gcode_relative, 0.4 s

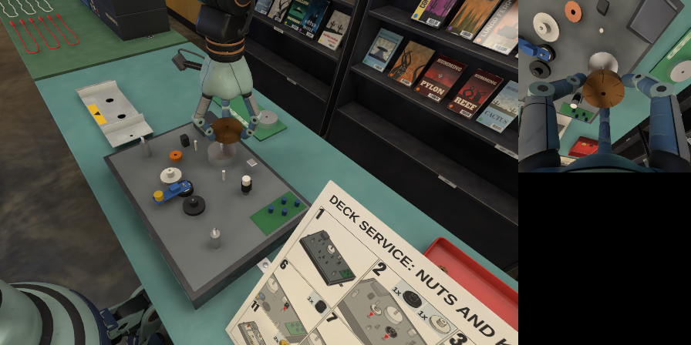R 407 56 939, 0 0 -100, 100 -8 0, 57, tips 0 -38 146, 30 18 146, -32 18 146. Base. Camera 138 -286 1295, 49 45 -75, 72 -69 6

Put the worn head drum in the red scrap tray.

G91 G1 X23.2 Y-37.6 Z2.2 A-0.5 B-0.5 C-2.6 S42.2
